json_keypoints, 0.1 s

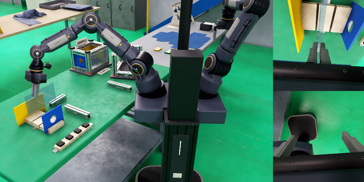R 332 -294 351, 0 0 -100, 0 -100 0, 110. L -58 757 176, -24 14 -96, -50 -87 0, 6. Base. Camera -1280 177 888, 87 3 -49, 4 -100 0
{"right": {"points": [332.7, -294.2, 471.4, 332.5, -229.3, 351.4, 332.5, -359.3, 351.5]}, "left": {"points": [-28.6, 740.5, 291.6, -64.0, 745.8, 176.3, -51.2, 768.0, 176.3]}, "base": [0.0, 0.0, 0.000]}

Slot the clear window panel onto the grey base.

{"right": {"points": [332.6, -294.7, 471.4, 332.4, -229.6, 351.4, 332.4, -359.6, 351.3]}, "left": {"points": [-27.4, 738.6, 293.6, -61.3, 746.3, 178.3, -51.3, 763.6, 178.3]}, "base": [-0.2, 0.1, 0.000]}
